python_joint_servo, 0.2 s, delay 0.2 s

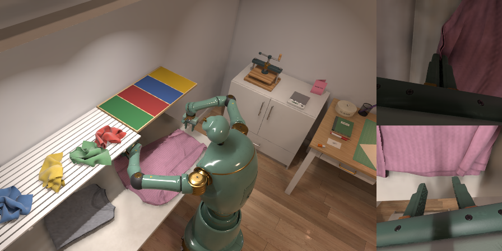R joints 105 55 -93 113 123 -107 -8, 486 -253 872, 0 0 -100, 98 17 0, 45. L joints 98 37 -97 84 67 -63 -10, 721 218 847, 66 -1 -75, -75 0 -66, 3. Torso joints 213. Base. Camera -234 966 2302, 37 -61 -70, -81 -58 8
right.servo_j([1.825, 0.964, -1.615, 1.978, 2.152, -1.863, -0.140])
right.gripper.move(0.045)
left.servo_j([1.719, 0.650, -1.699, 1.466, 1.175, -1.104, -0.181])
left.gripper.move(0.003)
torso.move(0.213)
base.move(0.000, 0.000, 0.000)

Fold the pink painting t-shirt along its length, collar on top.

left.servo_j([1.788, 0.753, -1.699, 1.692, 1.352, -1.294, -0.099])
left.gripper.move(0.000)
